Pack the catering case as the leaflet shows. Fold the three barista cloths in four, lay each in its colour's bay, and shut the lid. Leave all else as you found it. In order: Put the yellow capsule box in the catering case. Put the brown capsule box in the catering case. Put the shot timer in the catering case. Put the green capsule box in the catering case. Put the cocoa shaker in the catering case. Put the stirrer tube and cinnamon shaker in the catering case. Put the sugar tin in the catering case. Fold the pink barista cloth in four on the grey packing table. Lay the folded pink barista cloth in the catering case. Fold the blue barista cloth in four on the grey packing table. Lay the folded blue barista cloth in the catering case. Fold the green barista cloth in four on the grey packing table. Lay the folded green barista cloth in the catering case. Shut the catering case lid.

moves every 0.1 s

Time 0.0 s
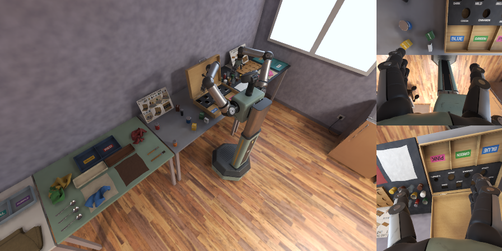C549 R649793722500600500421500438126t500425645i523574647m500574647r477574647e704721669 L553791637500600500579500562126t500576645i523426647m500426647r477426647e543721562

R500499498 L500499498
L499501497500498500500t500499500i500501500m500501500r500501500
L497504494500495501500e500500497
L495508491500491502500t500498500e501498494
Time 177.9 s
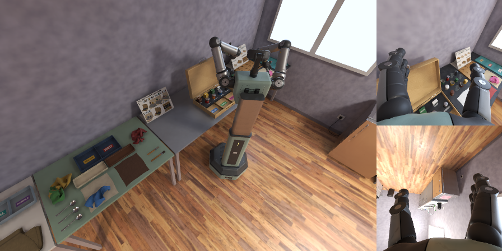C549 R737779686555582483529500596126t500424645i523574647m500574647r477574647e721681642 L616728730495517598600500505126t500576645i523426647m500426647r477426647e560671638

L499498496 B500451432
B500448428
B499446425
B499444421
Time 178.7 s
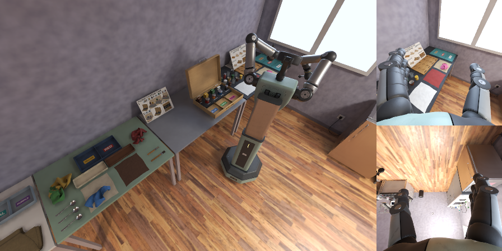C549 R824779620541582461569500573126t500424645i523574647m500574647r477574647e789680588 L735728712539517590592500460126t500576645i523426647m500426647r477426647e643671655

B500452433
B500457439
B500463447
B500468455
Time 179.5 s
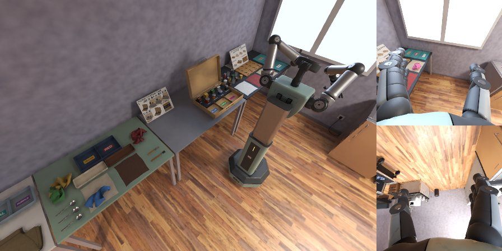C549 R855779570530582452584500554126t500424645i523574647m500574647r477574647e815681544 L791728682560517578580500440126t500576645i523426647m500426647r477426647e692671648

hold
hold
hold
hold
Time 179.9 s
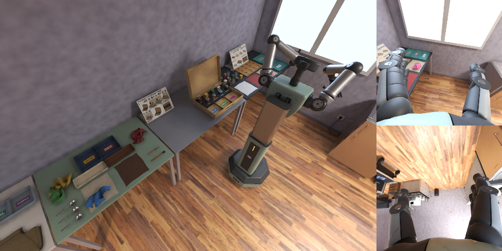C549 R854778572531582452584500554126t500424645i523574647m500574647r477574647e815681544 L789728684560517578580500440126t500576645i523426647m500426647r477426647e692671648

hold
hold
hold
hold
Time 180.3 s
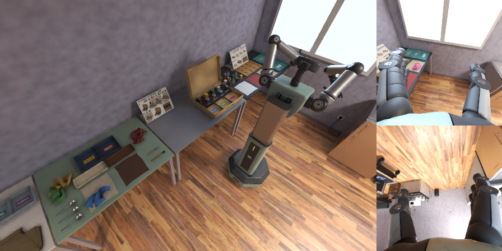C549 R855778571531582452584500554126t500424645i523574647m500574647r477574647e816681544 L790728683560517578580500439126t500576645i523426647m500426647r477426647e692671648

hold
B500500497
B500500489
B500500480
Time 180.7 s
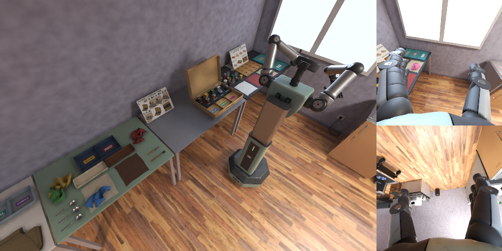C549 R855778569530582451585500552126t500424645i523574647m500574647r477574647e816681543 L793728681561517577578500438126t500576645i523426647m500426647r477426647e694671648

B500500471
B500500464
B500500456
B500500448
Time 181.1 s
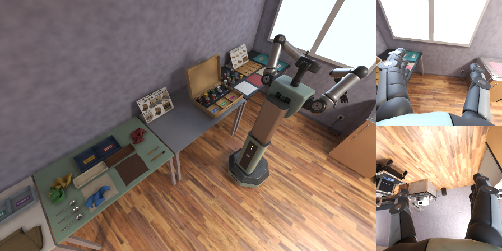C549 R857778551524582448591500542126t500424645i523574647m500574647r477574647e815681532 L809728670570517569570500429126t500576645i523426647m500426647r477426647e705671649

B500500441
B500500436
B500500431
B500500426
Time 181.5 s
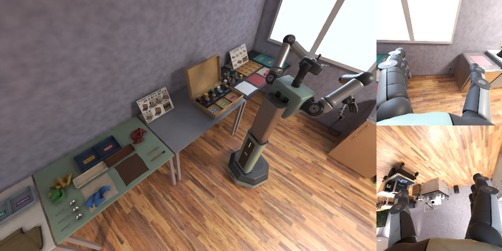C549 R856778521513582444597500523126t500424645i523574647m500574647r477574647e811681512 L833728648583517554554500416126t500576645i523426647m500426647r477426647e726671648

B500500423
B500500421
B500500420
B500500418
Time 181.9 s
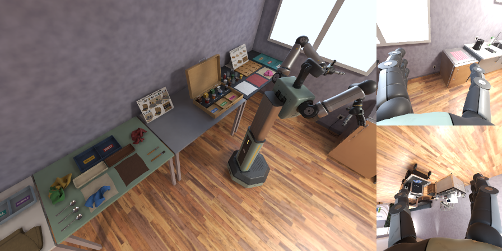C549 R847778487499582443600500498126t500424645i523574647m500574647r477574647e801681488 L855728615593517532533500405126t500576645i523426647m500426647r477426647e752671641

B500500420
B500500420
B500500423
B500500427
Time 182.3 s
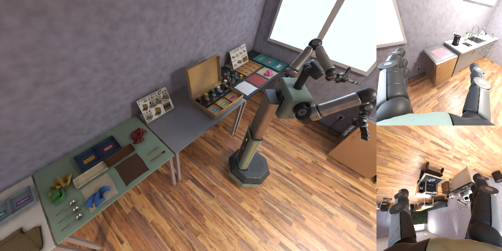C549 R830778456485582445597500475126t500424645i523574647m500574647r477574647e785681468 L868728578598517509509500400126t500576645i523426647m500426647r477426647e774671628

B500500432
B500500436
B500500443
B500500450
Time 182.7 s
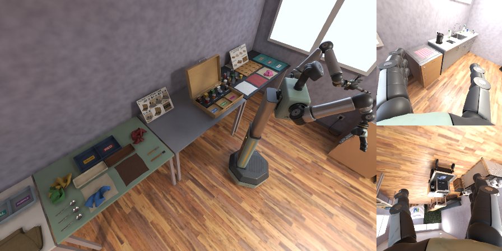C549 R812778435475582449590500457126t500424645i523574647m500574647r477574647e770681455 L872728548598517491490500400126t500576645i523426647m500426647r477426647e790671614

B500500457
B500500465
B500500473
B500500482
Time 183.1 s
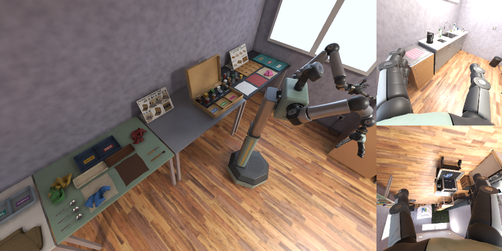C549 R800778425470582451586500448126t500424645i523574647m500574647r477574647e760681449 L872728532597517481481500402126t500576645i523426647m500426647r477426647e798671605

B500500491
hold
hold
hold
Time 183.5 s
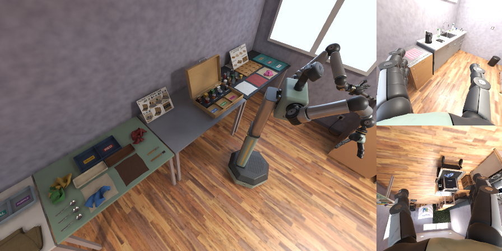C549 R800778425470582452585500448126t500424645i523574647m500574647r477574647e758681448 L872728531596517480480500402126t500576645i523426647m500426647r477426647e799671604

B502500502
B505501506
B508502511
B511503515
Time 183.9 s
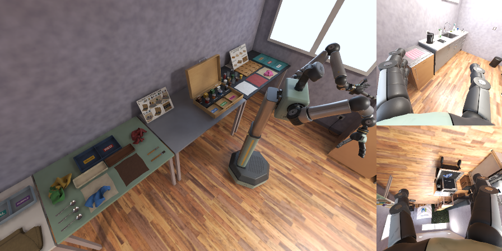C549 R804778426471582451586500450126t500424645i523574647m500574647r477574647e762681449 L874728534597517482482500402126t500576645i523426647m500426647r477426647e800671605

B514504519
B517505523
B520506528
B523507532
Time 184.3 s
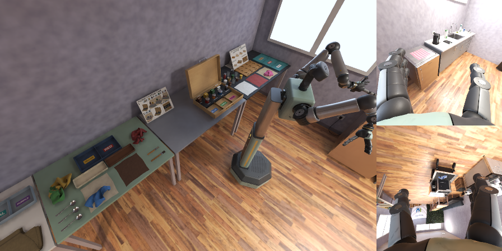C549 R821778433475582449590500456126t500424645i523574647m500574647r477574647e776681452 L883728546598517490490500401126t500576645i523426647m500426647r477426647e803672610

B525507535
B528508539
B531509543
B533510546
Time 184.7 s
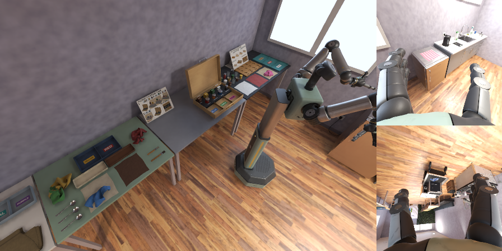C549 R847778446481582446595500468126t500424645i523574647m500574647r477574647e799681459 L895728566598517502502500400126t500576645i523426647m500426647r477426647e806672620

B535511549
B539512553
B540512556
B543513560
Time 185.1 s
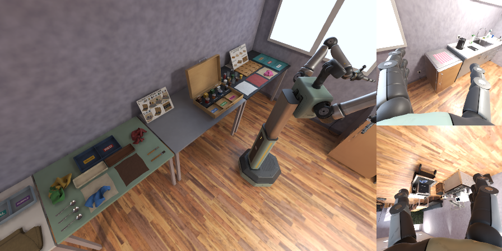C549 R879778470491582444599500484126t500424645i523574647m500574647r477574647e828681473 L906728595597517518518500402126t500576645i523426647m500426647r477426647e810671633

B544514562
B546515564
B548515567
B549516569
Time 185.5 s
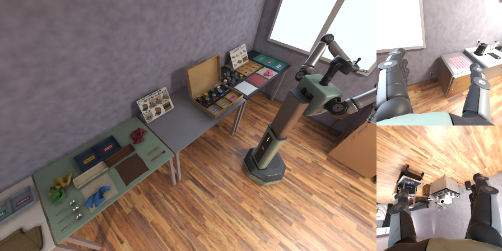C549 R912778504502582443600500504126t500424645i523574647m500574647r477574647e860681497 L913728632591517537538500407126t500576645i523426647m500426647r477426647e811671650

B551517571
B552517572
B553517575
B554517576
